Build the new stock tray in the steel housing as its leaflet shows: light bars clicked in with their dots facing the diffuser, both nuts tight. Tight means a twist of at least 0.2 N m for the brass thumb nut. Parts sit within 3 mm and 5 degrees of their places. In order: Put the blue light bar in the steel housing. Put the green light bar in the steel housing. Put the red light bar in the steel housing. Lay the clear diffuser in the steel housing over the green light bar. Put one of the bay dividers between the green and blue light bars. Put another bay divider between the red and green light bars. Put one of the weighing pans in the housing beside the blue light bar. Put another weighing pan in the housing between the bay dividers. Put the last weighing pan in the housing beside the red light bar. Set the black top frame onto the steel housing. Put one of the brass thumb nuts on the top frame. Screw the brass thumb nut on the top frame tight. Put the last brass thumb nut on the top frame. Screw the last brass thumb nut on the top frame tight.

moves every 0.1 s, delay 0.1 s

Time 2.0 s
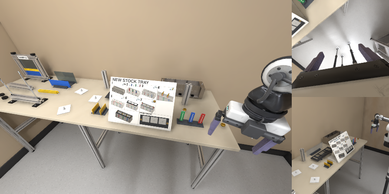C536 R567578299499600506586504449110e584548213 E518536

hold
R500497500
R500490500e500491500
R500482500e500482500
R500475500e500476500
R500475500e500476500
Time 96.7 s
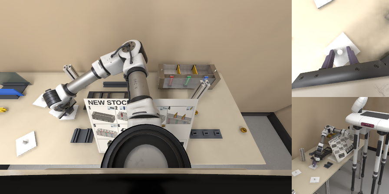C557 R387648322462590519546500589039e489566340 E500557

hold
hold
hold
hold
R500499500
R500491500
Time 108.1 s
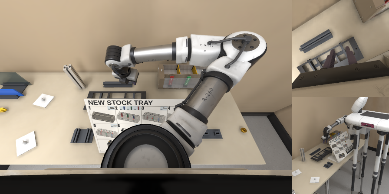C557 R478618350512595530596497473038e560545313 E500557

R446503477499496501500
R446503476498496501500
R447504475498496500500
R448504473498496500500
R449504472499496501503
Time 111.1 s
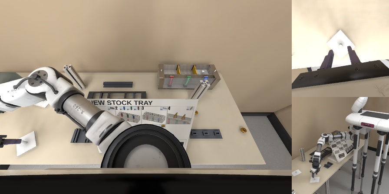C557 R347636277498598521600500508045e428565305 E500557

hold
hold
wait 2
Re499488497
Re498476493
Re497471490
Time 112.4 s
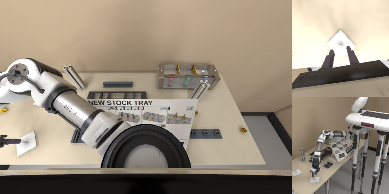C557 R347636277498598521600500508040e427555301 E500557

R500520500
R500526502
R499523504
R500518504
R500514502
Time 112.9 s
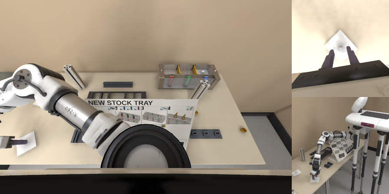C557 R347645278498598521600500508040e426560301 E500557

R500508501
hold
hold
R500500500500500500460
hold
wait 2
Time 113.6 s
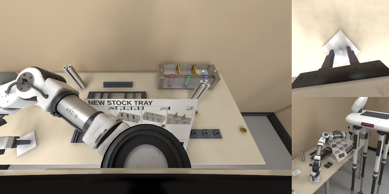C557 R347648278498598521600500508040e426562301 E500557

hold
hold
hold
hold
R500495500
R500487500
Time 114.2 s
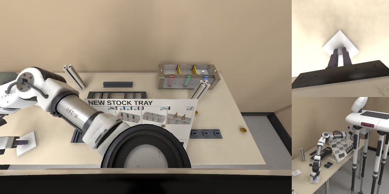C557 R347648278498598521600500508015e426562301 E500557

R500481500
R500482500
R500487500
R500494500
hold
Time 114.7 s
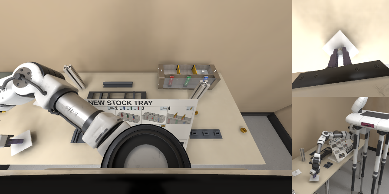C557 R347641278498598521600500508015e427558302 E500557

hold
R515496509500498500500
R531492518500495500500
R544488526500494500500
R549487527499494499500
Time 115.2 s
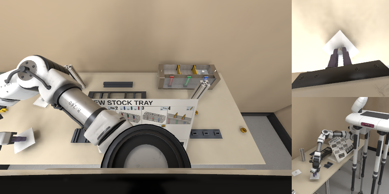C557 R353639282497598521599501511015e432555307 E500557

R551486529499494499500
R552486530499493499500
R553486530499493499500e555489533
R552486530499494499500e557496531
R551487530500494499500e560505530
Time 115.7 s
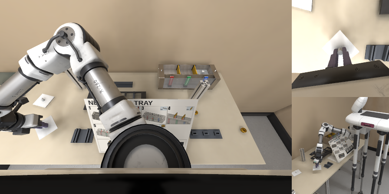C557 R378632296495598520597501522015e456544325 E500557

R551487530500493499500e561502524
R551487530500493499500
R551487530500494499500e564499514
R551487530500494500500e566508511
R551488530499493500500e568505505
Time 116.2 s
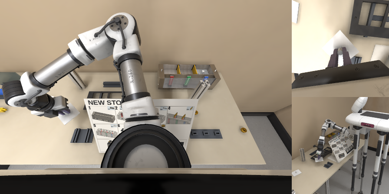C557 R404625311493598519594500533015e487544336 E500557

R551487530499493500500e567498497
R551487529500494499500e566497492
R551488528500494499500e564498487
R551489529500494499500
R552489529500493500500
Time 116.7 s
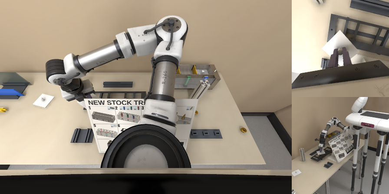C557 R430619326491598517590500544015e522545334 E500557

R553490528500493500500
R553491527500494500500
R553492526500494499500
R554493526500493499500
R555494525500493500500
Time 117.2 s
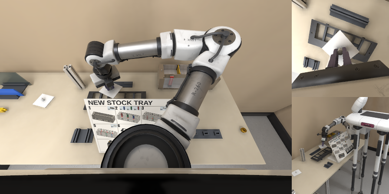C557 R457614340489598516584500554015e552546320 E500557

R556495525500493500500
R556497524500494500500
R555498523500494500500
R555498523501493500500
R555499522501493500500
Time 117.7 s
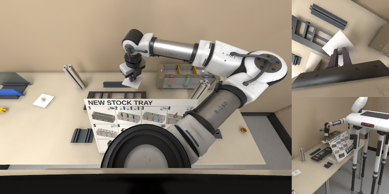C557 R483612352487598515578501563015e572552302 E500557

R556500521500494499500
R556501522500494499500
R557501522500493500500
R556501522501493500500e510514483
R555501522501493500500
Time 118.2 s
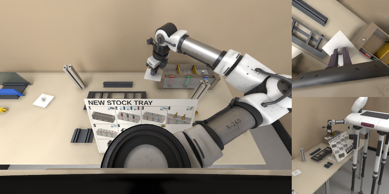C557 R515612364485598513569501573015e581558288 E500557

R555500522501494500500
R556500522500494500500
R556500522500493499500
R555500522501493499500
R555500523501494500500
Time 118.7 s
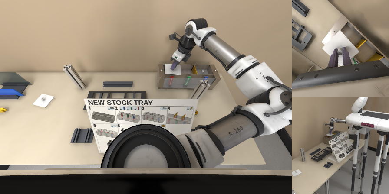C557 R543612375483598512560501580015e584563284 E500557

R553502522501494500500
R542510517501495500500
R528518512501496499500
R514519506
R505514502
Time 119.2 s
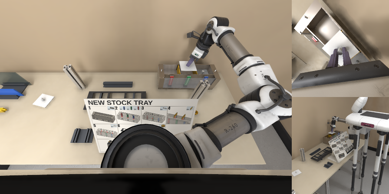C557 R566616384481598511552500586015e582566288 E500557

R500508500
R499505500
hold
hold
R500500500
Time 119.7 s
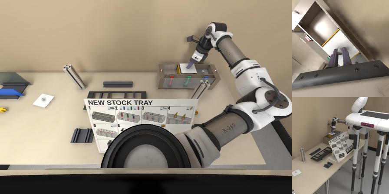C557 R568620385482598511551499586015e582569288 E500557

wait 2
R500501500499501501500
R501502500
R501503500
R500504500
R500505500
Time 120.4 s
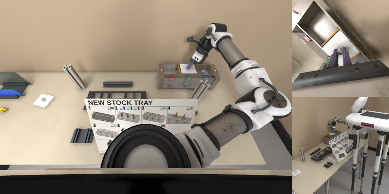C557 R568621385481598511552501585015e582569289 E500557

R500505500
R500505500
R500504500
hold
hold
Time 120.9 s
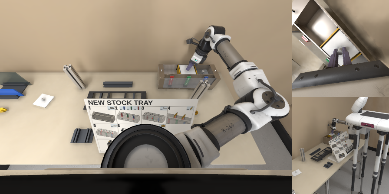C557 R568624385481598511552501585015e582570289 E500557

R500500500
hold
R500501500
R500508499
R500515499
R500519500
R500518500
R500515500
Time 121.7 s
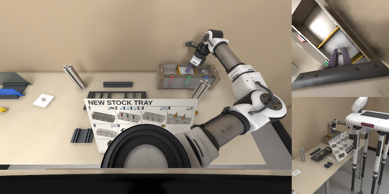C557 R568629385481598511552501585015e582573288 E500557

R500510500
R499506500
hold
hold
R500500500
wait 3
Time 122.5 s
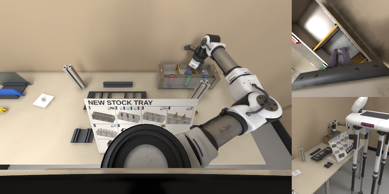C557 R568633385482598511552500585015e582575288 E500557

R500500500500500500515
hold
hold
hold
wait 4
R502484498
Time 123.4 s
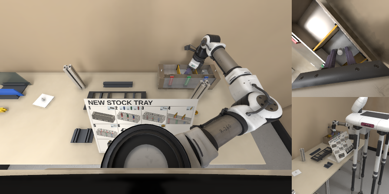C557 R568633385482598511552500585030e582575288 E500557

R502467495
R491457491500501500500
R475461489500501501504
R458475488501501501500
R447490488501502502500
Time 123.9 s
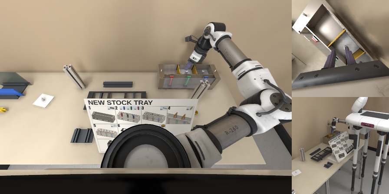C557 R562617381481598511553500585030e583568286 E500557

R442498488501502502500
R441500488501502502504
R441501488502502502500
R442502488
R442502488501501502500
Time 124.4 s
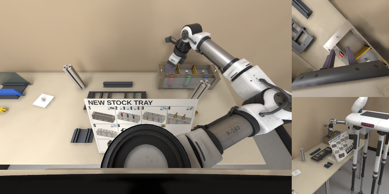C557 R532616375479597515556499583035e584566285 E500557

R442503489501502502500
R442503488501502503503
R441503488502502503500
R442503488502502502496
R442504488e485501527
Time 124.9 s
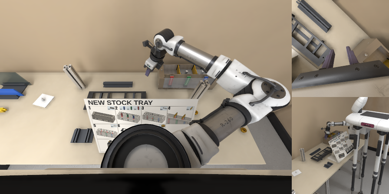C557 R503618369476595518559499581038e580565293 E500557

R442504488501501502500e482501529
R441505488501502502507e479501531
R442505488502502502500e475499532
R442506488502502502500e472500533
R442506488501501502500e467497534
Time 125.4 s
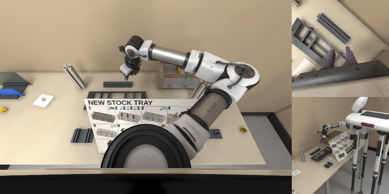C557 R476620364475595521561499579034e569564309 E500557

R441505488501501502500e462499535
R441505488501502502500
R441505488502502502500
R442505489502502502500
R443504488502502503505
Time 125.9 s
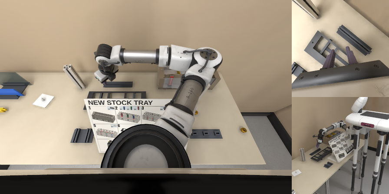C557 R443623357473593524564499577035e549564326 E500557

R443505488
R442505488501501502500
R441505488502501502500
R442505488502502502500
R442506488502502502500
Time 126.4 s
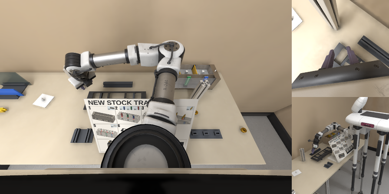C557 R413626351470592527566499575040e523565338 E500557

R443506488501502502500
R444505489501501503500
R448505490501501502503
R459504491502501502500
R471503493
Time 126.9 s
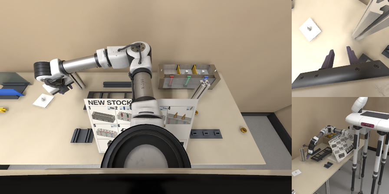C557 R387628346468590529568500573040e494568341 E500557

R485501497501501501496
R494500499
hold
R500499500500500501506
hold
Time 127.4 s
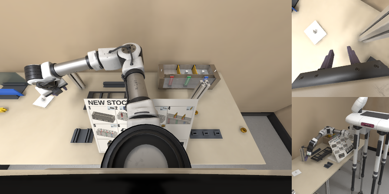C557 R379629344468589531569500573039e486568340 E500557

hold
hold
Re498490499
Re498476498
R500500500e494463495
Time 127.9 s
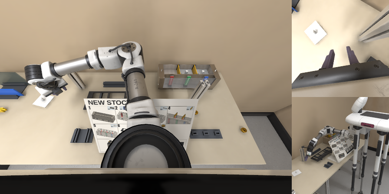C557 R379629344467589531569500572039e486567340 E500557

R500500500e493459493
Re492461491
Re491461489
Re489461486
Re487463484
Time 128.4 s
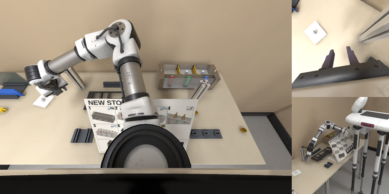C557 R379629344467589531569500572039e483548336 E500557

Re487467484
Re491479489
hold
hold
hold
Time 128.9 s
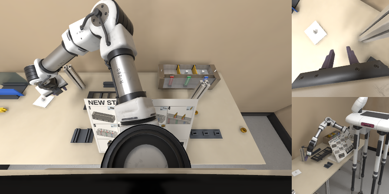C557 R379629344467589531569500572039e478535330 E500557

R487501497e492514504
R472502494e484529507
R459504491501501501500e475541507
R454505491e467534499
R452504490501502502500
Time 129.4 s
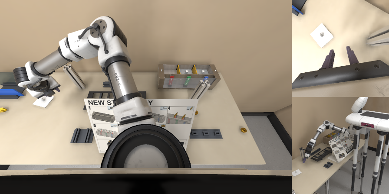C557 R367630342467589532569500572039e472545332 E500557

R452504490502501502504
R456508493502501502500
R462511496501501502500
R473513500
R483512502501500501497
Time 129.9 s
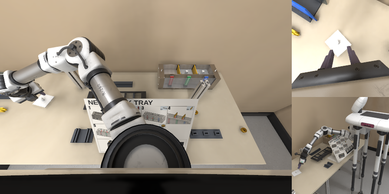C557 R347633338466588534571501571043e453556326 E500557

R493508503
R498503501
R500500500500500500507
hold
hold
hold
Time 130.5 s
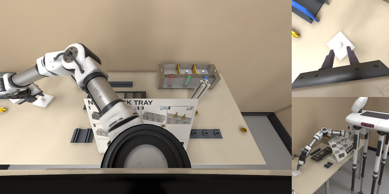C557 R343637339465587534571500570040e449559324 E500557

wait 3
R496510503
R492519505500500501500
R490524507
R491521507
R494517507
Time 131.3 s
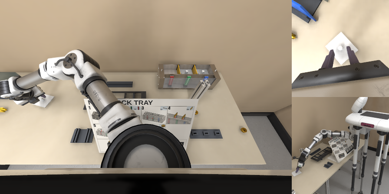C557 R340644341465587534571501570040e446564323 E500557

R495513505
hold
R499502501
hold
R500500500500501500460
hold
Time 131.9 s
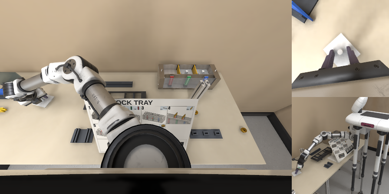C557 R338648343465587534571501570040e444568321 E500557

R500500500500500500500
hold
hold
hold
hold
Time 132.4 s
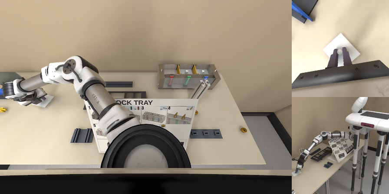C557 R338648343465587534571501570015e444568321 E500557

hold
R500495500
R500487500
R500482500
R500482500
R500488500
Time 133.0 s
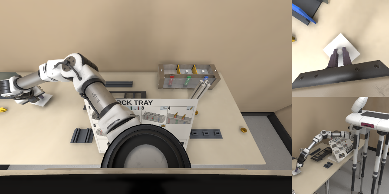C557 R338643343465587534571501570015e444566322 E500557

R500494500
hold
hold
R516495500
R532489500500499500500
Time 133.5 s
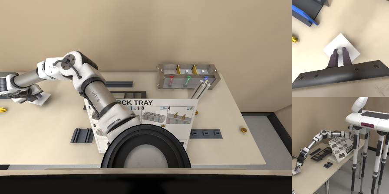C557 R338641342465587534571501570015e445564322 E500557

R546483500500498500500
R551482499e545469520
R553482499499498499500
R554483499499497499500
R554483499
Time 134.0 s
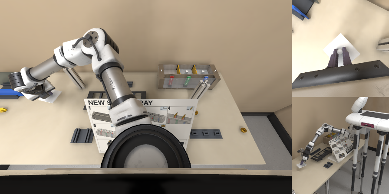C557 R362633342464587533569501572015e465552331 E500557

R554483499500498499500e555488512
R554483498500498499500e558495511
R554483499500498500500e560501509
R554482501500497500500e561498504
R554482503e561503501
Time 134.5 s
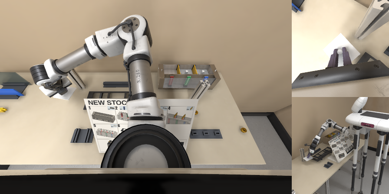C557 R389624342462587532566501575015e493546337 E500557

R553482508500498499500e561504497
R551483514500497499500e560502492
R547484524500497500500e556499488
R542486533499497500500e548498486
R533489543499497500500
